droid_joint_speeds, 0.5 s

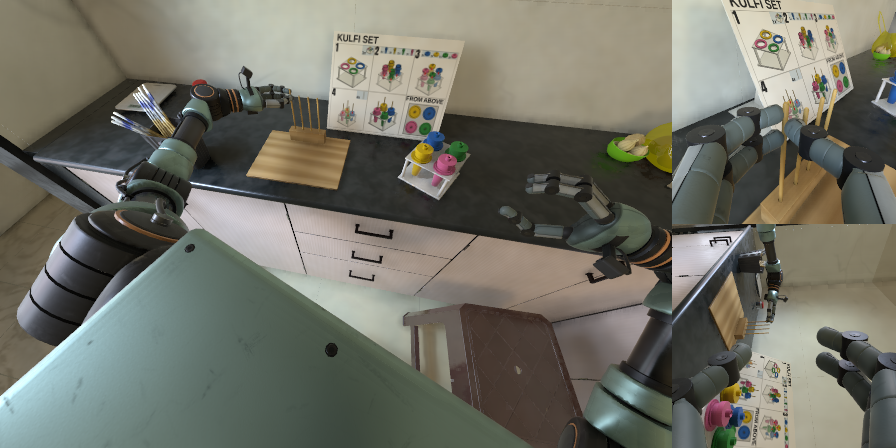R joints 22 23 107 112 -84 -52, 479 -102 251, 0 100 0, 0 0 100, 52, tips 0 -35 146, 12 34 147, -12 34 147. L joints 25 56 58 123 -57 13, 651 556 164, 86 -47 -18, -48 -88 -1, 0, tips 0 9 145, 12 -8 146, -12 -7 147. Torso joints 646. Base. Head 32 57. Camera 113 38 544, 46 29 -84, 53 -85 0

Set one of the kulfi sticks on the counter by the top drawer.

[0.00, 0.00, 0.00, 0.00, 0.00, 0.00, 0.58, 0.000, 0.000, 0.000, 0.000, 0.000, 0.000, 0.000, 0.000, 0.000, 0.00, 0.03, 0.05, -0.01, 0.02, 0.06, 1.00, 0.000, 0.000, 0.000, 0.000, 0.000, 0.000, 0.000, 0.000, 0.000, 0.000, 0.000, 0.000, 0.000, 0.00, 0.00]
